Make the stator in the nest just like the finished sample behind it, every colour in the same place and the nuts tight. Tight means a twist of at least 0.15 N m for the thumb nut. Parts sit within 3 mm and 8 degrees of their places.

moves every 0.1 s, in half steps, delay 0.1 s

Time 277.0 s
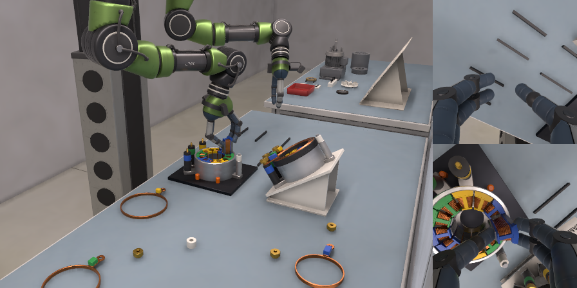C522 R511614534524596518581471550022t500480644i512519646m488519646e444537484 L557603596500600500499500400026t500522646i512479647m488479647e472538601

R500514500
R498514501
R498514501
R498514501
R500512500
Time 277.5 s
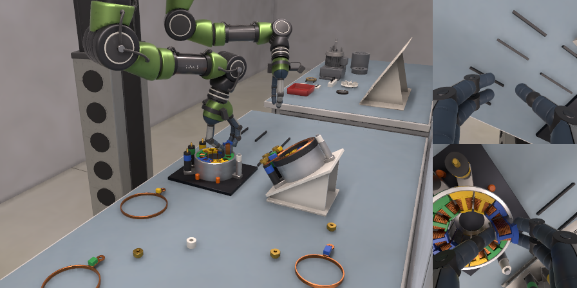C522 R511618534524596517581471550022t500480644i512519646m488519646e445537484 L557603596500600500499500400026t500522646i512479647m488479647e472538601

R500512500
R498514501
R498514501
R498512501
hold
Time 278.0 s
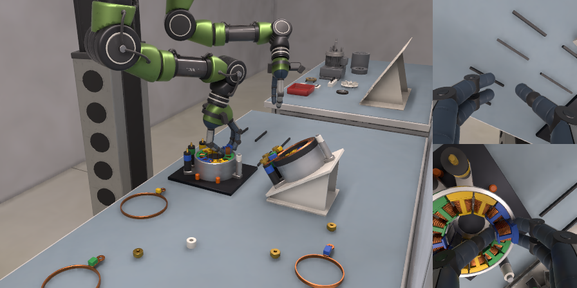C522 R511621534524596517581471550022t500480644i512519646m488519646e446537485 L557603596500600500499500400026t500522646i512479647m488479647e472538601

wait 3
Rt500511496i500492498m500492497
Rt500501500i500499500m500499500
Rt500499500i500501500m500501500
Rt500498500i500502500m500502500
hold
